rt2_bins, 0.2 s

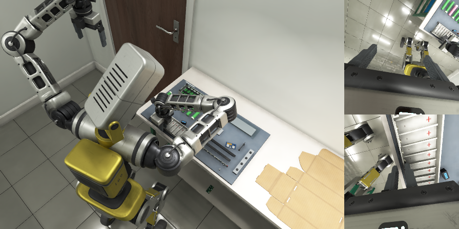R 326 -54 39, 0 0 -100, 96 -28 0, 17. L 343 282 448, 0 0 -100, 0 -100 0, 110. Base. Camera -281 -384 1076, 54 25 -80, 44 -90 2

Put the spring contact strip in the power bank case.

0 129 128 130 128 128 128 218 128 128 128 128 128 128 0 128 128 128
